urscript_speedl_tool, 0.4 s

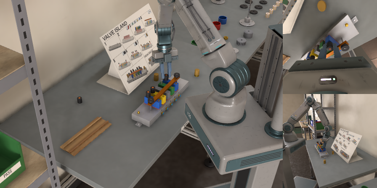R 115 1052 1492, 7 97 -25, 96 0 28, 21. Base. Camera 1148, 0 62 79, 100 0 0

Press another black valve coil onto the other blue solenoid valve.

speedl(in_tool([0.005, 0.000, 0.021, 0.00, 0.00, 0.00]), a=5)
rq_move(253)
set_base([0.000, 0.000, 0.000])
